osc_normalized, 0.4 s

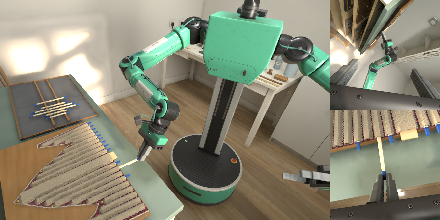R 704 -167 53, 44 -22 -87, -44 -90 0, 7. L 566 337 127, 26 -96 -8, 57 8 82, 110. Base. Camera 1128 102 628, -75 -33 -57, -46 89 8

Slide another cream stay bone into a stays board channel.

[0.359, -0.173, 0.006, 0.000, 0.000, 0.000, 1.00, 0.000, 0.000, 0.000, 0.000, 0.000, 0.000, -1.00, 0.000, 0.000, 0.000]
